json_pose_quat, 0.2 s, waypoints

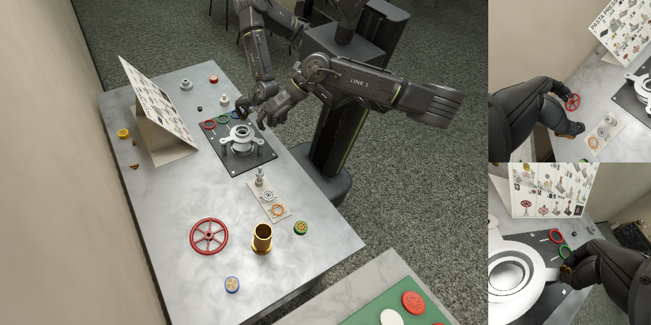R 420 -82 111, 0 0 -100, 41 -91 0, 4, tips 15 29 104, 21 44 105, 5 47 104, -9 36 47, -18 35 43. L 473 193 336, 0 0 -100, -98 19 0, 50, tips 13 -8 105, 20 -71 105, 5 -71 105, -8 -34 56, -18 -33 51. Base. Camera 831 657 916, -29 -52 -80, -87 49 0
{"right": {"position": [0.420, -0.082, 0.111], "rotation": [0.002, -0.978, -0.209, 0.000], "gripper": 0.004, "thumb": [0.015, 0.029, 0.104], "index": [0.021, 0.044, 0.105], "middle": [0.005, 0.047, 0.104], "ring": [-0.009, 0.036, 0.047], "little": [-0.018, 0.035, 0.043]}, "left": {"position": [0.473, 0.193, 0.336], "rotation": [0.000, -0.635, 0.772, 0.001], "gripper": 0.050, "thumb": [0.013, -0.008, 0.105], "index": [0.020, -0.071, 0.105], "middle": [0.005, -0.071, 0.105], "ring": [-0.008, -0.034, 0.056], "little": [-0.018, -0.033, 0.051]}, "base": [0.000, 0.000, 0.000]}

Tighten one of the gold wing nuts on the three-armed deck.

{"right": {"position": [0.421, -0.083, 0.111], "rotation": [0.001, -0.978, -0.209, 0.000], "gripper": 0.008, "thumb": [0.015, 0.027, 0.104], "index": [0.021, 0.047, 0.105], "middle": [0.005, 0.049, 0.104]}, "left": {"rotation": [0.001, -0.635, 0.772, 0.001]}}
